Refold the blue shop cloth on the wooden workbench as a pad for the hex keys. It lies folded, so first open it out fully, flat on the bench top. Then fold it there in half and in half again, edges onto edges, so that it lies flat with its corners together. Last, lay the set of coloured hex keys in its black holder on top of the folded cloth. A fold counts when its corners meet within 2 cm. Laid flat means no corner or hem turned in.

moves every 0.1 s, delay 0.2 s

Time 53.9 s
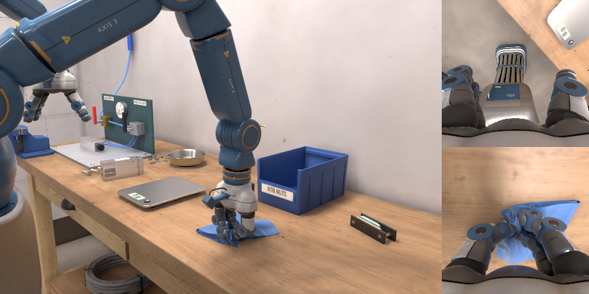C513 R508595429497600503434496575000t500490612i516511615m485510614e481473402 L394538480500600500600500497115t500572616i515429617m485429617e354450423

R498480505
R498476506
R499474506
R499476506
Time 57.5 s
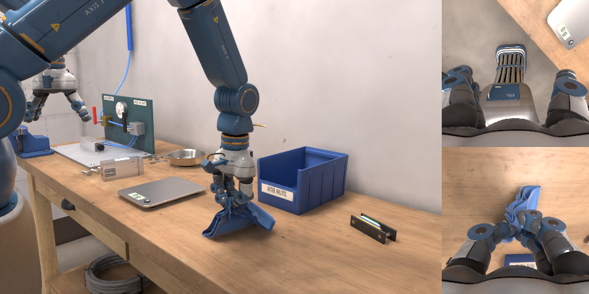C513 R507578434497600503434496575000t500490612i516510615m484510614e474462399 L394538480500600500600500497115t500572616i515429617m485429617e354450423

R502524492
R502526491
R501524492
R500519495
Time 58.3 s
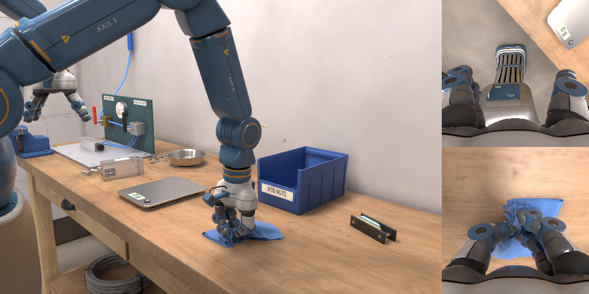C513 R508595430497600503434496575000t500490612i516510615m484509614e482473402 L394538480500600500600500497115t500572616i515429617m485429617e354450423

hold
R499503500500500500500
hold
R499503499
hold
R500503499t500502498i499497498m501499499
Rt500498501i499501500m501502501
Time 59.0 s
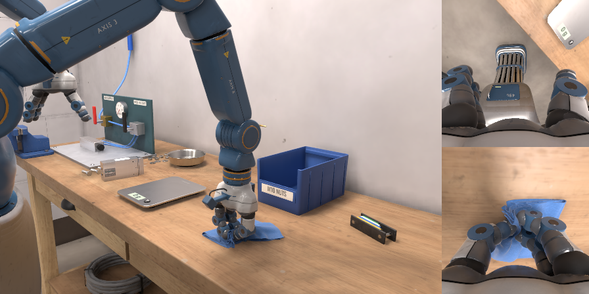C513 R508595430498600504434496575000t500490612i516510615m484509614e482473402 L394538480500600500600500497115t500572616i515429617m485429617e355450423

R500503498t500489503i499509502m501510503
R501503498t500484504i499515503m500516504
Rt500483503i499517503m500517503
Rt500490502i499516503m500517503
Rt500496501i499515503m501515503
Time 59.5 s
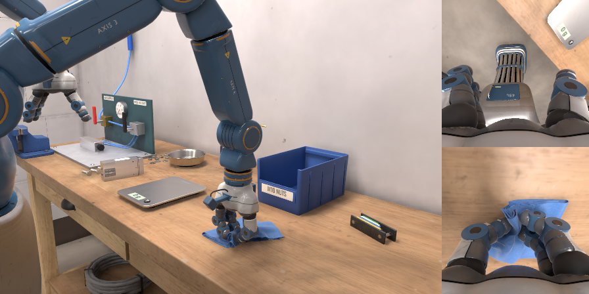C513 R509596429498600504434496575019t500477615i516518615m484518615e482474402 L394538480500600500600500497115t500572616i515429617m485429617e355450423

Ri499513502m501512502
Ri499511502m501510502
R499503500i499508503
Rm501505502
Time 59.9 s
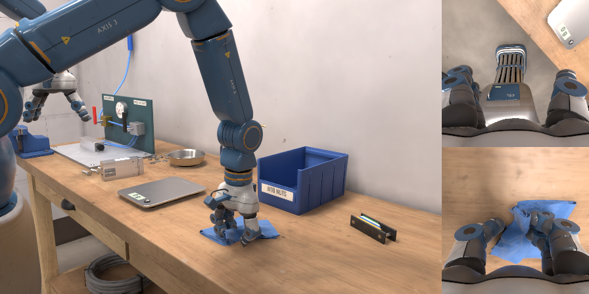C513 R509595429497600504434495575033t500473616i515528616m485529617e482474402 L394538480500600500600500497115t500572616i515429617m485429617e354450423

Ri499505503
R497500500i499504502m501502502
R495495500t500502500i499505502m500504502
R494494502t500503499i500496500m500496500
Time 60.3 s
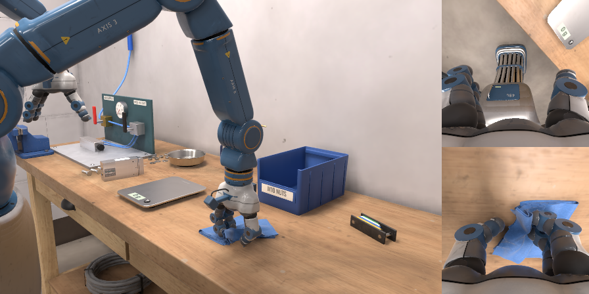C513 R508595429497600504434495575035t500473616i515530618m485531618e482473401 L394538480500600500600500497115t500572616i515429617m485429617e355450423

R495496504i501493499m500493499
R497499503t500502500m500492499
R499500501t500501500i500498499m500497499
Rt500505498i500496498m500496498
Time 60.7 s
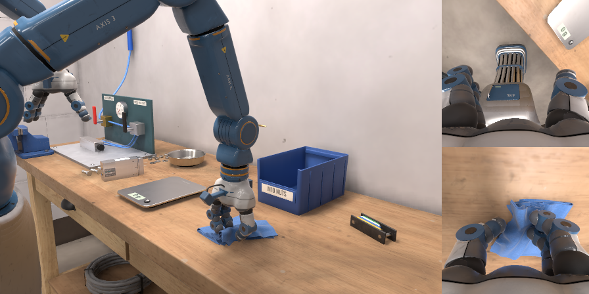C513 R506593430497600503434496575029t500475616i515527618m485527618e480471402 L394538480500600500600500497115t500572616i515429617m485429617e354450423

Rt500501500i500497500m500497500
Rt500503499i500497499m500497499
Rt500505498i500495499m500495499
Rt500500501i500498501m500497501
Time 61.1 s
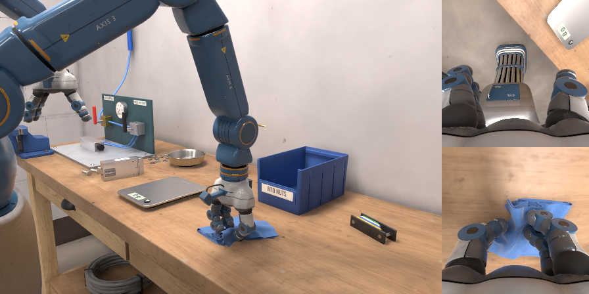C513 R506593430497600503434496575023t500478615i515524617m485523617e480471402 L394538480500600500600500497115t500572616i515429617m485429617e354450423

R500501500t500500501i500500501m500499500
R500502500t500498502m500501501
Rt500502500i500496500m500497500
Rt500504498i500496499m500496499
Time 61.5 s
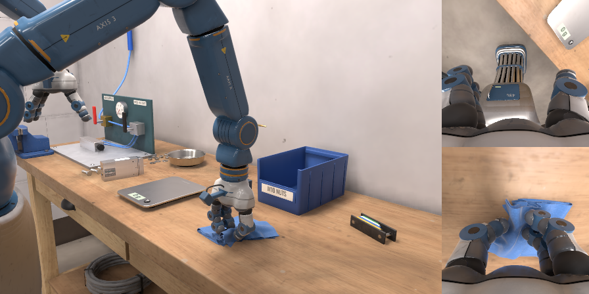C513 R506594430497600503434496575021t500479616i515522617m485521617e480472403 L394538480500600500600500497115t500572616i515429617m485429617e354450423

Rt500501500i500499500m500499500
Rt500501500i500499500m500499500
Rt500505498i500495498m500496498
Rt500500501i500498500m500499500
Rt500503499i500497499m500498499
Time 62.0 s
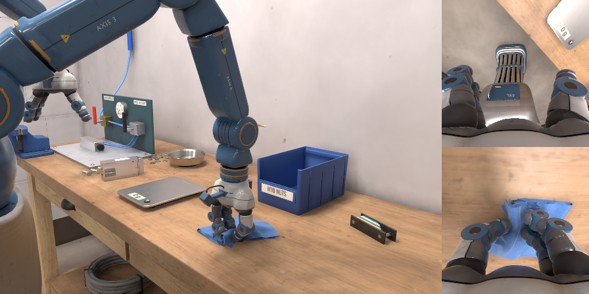C513 R506594430497600503434496575016t500481615i515520617m485519617e481472403 L394538480500600500600500497115t500572616i515429617m485429617e354450423

Rt500504498i500496499m500496499
hold
Rt500506497i500495498m500495498
Rt500509495i500493496m500492496
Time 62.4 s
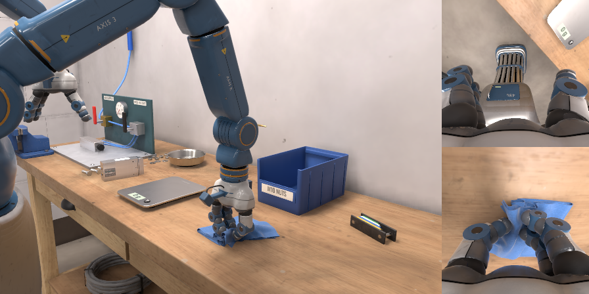C513 R506594430497600503434496575008t500485614i515515616m485516616e481472403 L394538480500600500600500497115t500572616i515429617m485429617e354450423

Rt500509495i500492496m500492496
hold
hold
Rt500506496i500494497m500494497
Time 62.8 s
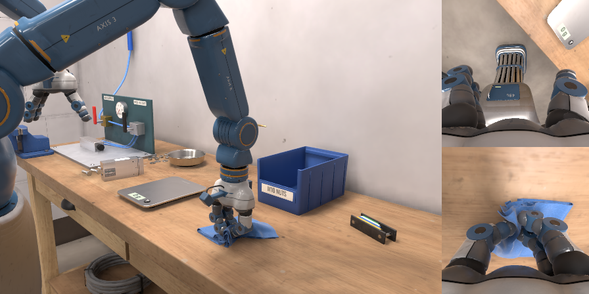C513 R506594430497600503434496575000t500490612i515511615m485510614e481472403 L394538480500600500600500497115t500572616i515429617m485429617e354450423

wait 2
R499491502
R499481505t500506497m500495497
R498473507t500505497i500495497
R498469508m500496498
R499473507
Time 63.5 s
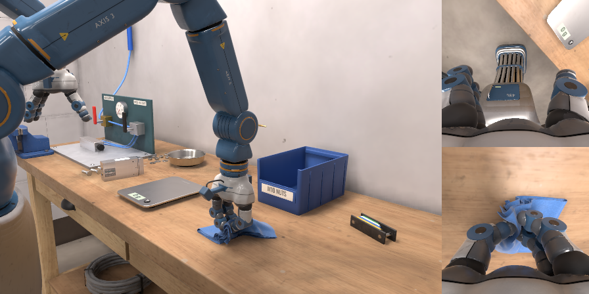C513 R506588432498600503434496575000t500490612i515511615m485510614e477467401 L394538480500600500600500497115t500572616i515429617m485429617e355450423

R499481505
R500491503t500505497
R500498501
hold
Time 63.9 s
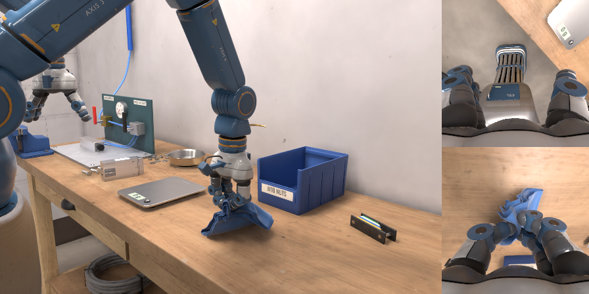C513 R506578434498600503434496575000t500490612i515511615m485510615e474462400 L394538480500600500600500497115t500572616i515429617m485429617e355450423

hold
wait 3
R499496501500501501500 L504501498502502498500t500499500i500502500m500502500
R497492503499501501500 L509502497503505497500t500493500i500507500m500507500
R496488505498501501500 L514503495505509495500t500488500i500512500m500512500
